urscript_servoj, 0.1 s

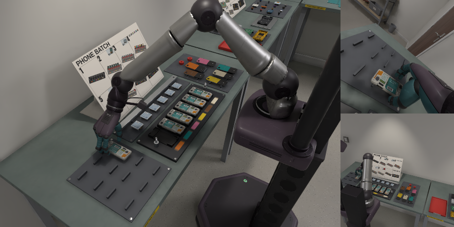R joints -22 52 14 79 36 37 -87, 511 396 21, 0 0 -100, 0 100 0, 55, tips 15 12 124, 24 82 125, 6 82 125, -10 41 66, -21 39 60. Torso joints 680. Camera 5 819 737, 39 -64 -67, -85 -52 0
servoj([-0.3898, 0.8990, 0.2464, 1.3702, 0.6250, 0.6436, -1.5233])
rq_move(108)
set_thumb([0.015, 0.012, 0.124])
set_index([0.024, 0.082, 0.125])
set_middle([0.006, 0.082, 0.125])
set_ring([-0.010, 0.041, 0.066])
set_little([-0.021, 0.039, 0.060])
set_torso([0.680])

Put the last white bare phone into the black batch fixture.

servoj([-0.3868, 0.9014, 0.2487, 1.3733, 0.6262, 0.6397, -1.5284])
rq_move(107)
set_thumb([0.015, 0.011, 0.125])
set_little([-0.021, 0.039, 0.059])
